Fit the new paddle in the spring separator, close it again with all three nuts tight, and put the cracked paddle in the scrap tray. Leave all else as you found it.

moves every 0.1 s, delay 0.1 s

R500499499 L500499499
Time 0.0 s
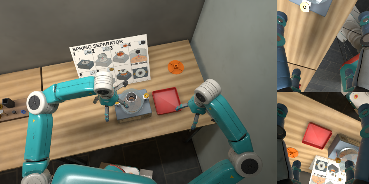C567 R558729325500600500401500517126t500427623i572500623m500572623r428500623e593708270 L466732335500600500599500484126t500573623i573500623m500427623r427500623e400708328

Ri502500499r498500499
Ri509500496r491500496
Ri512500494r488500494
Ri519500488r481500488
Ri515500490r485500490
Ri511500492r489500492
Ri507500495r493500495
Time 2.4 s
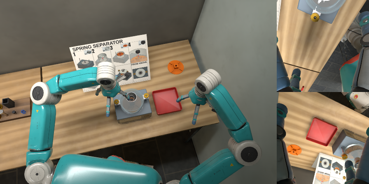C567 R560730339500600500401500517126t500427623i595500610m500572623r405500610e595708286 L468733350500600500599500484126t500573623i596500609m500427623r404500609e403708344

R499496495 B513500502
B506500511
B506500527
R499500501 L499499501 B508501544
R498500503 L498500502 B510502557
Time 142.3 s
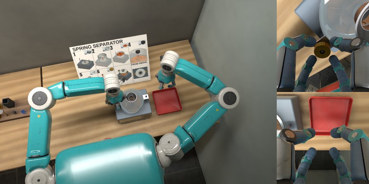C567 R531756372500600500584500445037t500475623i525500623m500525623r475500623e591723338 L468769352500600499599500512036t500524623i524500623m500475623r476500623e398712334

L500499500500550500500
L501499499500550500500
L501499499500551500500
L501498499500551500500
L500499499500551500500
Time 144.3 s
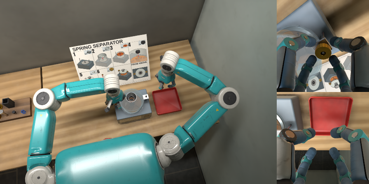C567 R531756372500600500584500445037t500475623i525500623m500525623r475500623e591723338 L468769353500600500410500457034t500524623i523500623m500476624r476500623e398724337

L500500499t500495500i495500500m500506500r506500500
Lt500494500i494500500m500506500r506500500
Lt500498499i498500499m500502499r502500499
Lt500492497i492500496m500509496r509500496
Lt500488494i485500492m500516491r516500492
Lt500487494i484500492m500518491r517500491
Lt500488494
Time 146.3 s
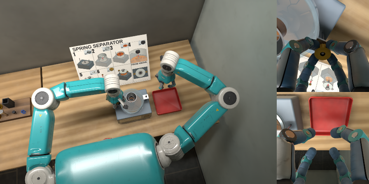C567 R531756372500600500584500445037t500475623i525500623m500525623r475500623e591723338 L468769353500600500499500400021t500516623i517500622m500482623r482500623e398719336

L499498499500448500500
L499498499500448500500t500486492i484500491m500519489r518500490
L499498498500448500500t500485492i481500490m500522488r520500489
L499498498500447500500t500483490i479500488m500523486r522500487
L499498498500447500500
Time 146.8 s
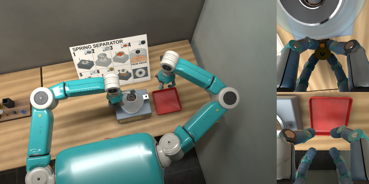C567 R531756372500600500584500445037t500475623i525500623m500525623r475500623e591723338 L468769353500600499587500450021t500516623i517500622m500482623r483500622e398715335

L500498498500448501500
L500497498500448501500
L500497498500448500500
L500497498500448500500e501486495
L500497498500448500500
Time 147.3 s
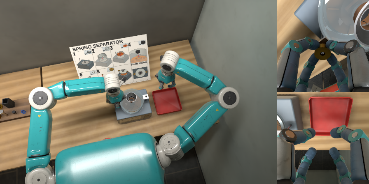C567 R531756372500600500584500445037t500475623i525500623m500525623r475500623e591723338 L468769353500600500590500544020t500516623i517500622m500482623r483500622e399710333

L500498498500448500500
L501498498500447500500
L501497497500448500500
L501497497500448500500
L501498498500447500500
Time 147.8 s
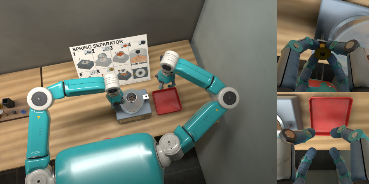C567 R531756372500600500584500445037t500475623i525500623m500525623r475500623e591723338 L468769353500600500515500599020t500516623i517500622m500483622r483500622e400704330

L501497498500448500500
L501497498500448500500
L501497498500448500500
L501497498500448500500
L501497498500449500500
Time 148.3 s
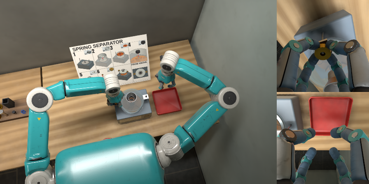C567 R531756372500600500584500445037t500475623i525500623m500525623r475500623e591723338 L468769353500600500434500575020t500516623i516500622m500483622r483500622e402698328

L502497498500457500500
L502497499500469500500
L502497499500483499500
hold
hold
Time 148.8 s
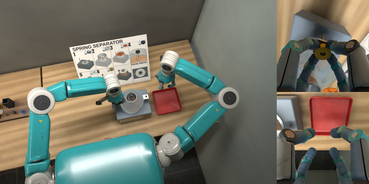C567 R531756372500600500584500445037t500475623i525500623m500525623r475500623e591723338 L468769353500600500402500518020t500516623i516500622m500483622r483500622e405694325

L501499499500500500500
hold
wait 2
L500499499500500500500
hold
hold
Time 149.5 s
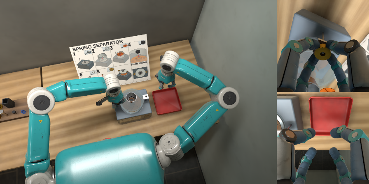C567 R531756372500600500584500445037t500475623i525500623m500525623r475500623e591723338 L468769353500600500401500516022t500517623i517500623m500482623r482500623e405694325

hold
Lt500484491i481500489m501522488r521500488
Lt500492496i490500495m500511495r511500495
Lt500501500i500500501m500500501r500500501
Lt500502500i502500500m500499500r499500500
Lt500503500i503500500m500497500r498500500
Lt500503499i504500499m500497499r497500499
Lt500505500i505500500m500495500r495500500
Lm500496500
Lr497500500
Lm500499500r499500500
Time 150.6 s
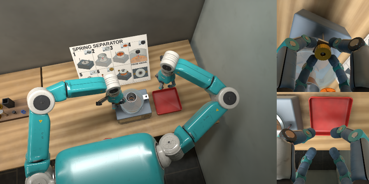C567 R531756372500600500584500445037t500475623i525500623m500525623r475500623e591723338 L468769353500600500401500516034t500523623i523500623m500476623r476500623e405694325

Lt500501500
L501498499501508500500
L501497499501520500500
L501497499500532500500i501500500
L501498499500543500500
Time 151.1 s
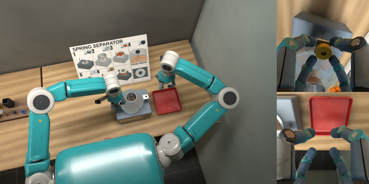C567 R531756372500600500584500445037t500475623i525500623m500525623r475500623e591723338 L469769353500600500406500535035t500524623i523500623m500476623r476500623e404694325

L500499499500548500500
L500499499500550500500
L500499499500550500500
L500499499500551500500
L500499499500550500500
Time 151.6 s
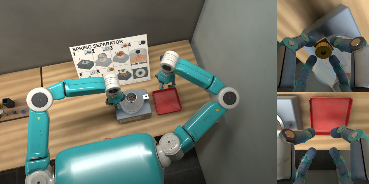C567 R531756372500600500584500445037t500475623i525500623m500525623r475500623e591723338 L469769352500600500479500598035t500524623i524500623m500476623r476500623e401702330

L500498500500550500500
L500498500500551500500
L500499499500551500500
L500499499500551500500
L500499499500551499500
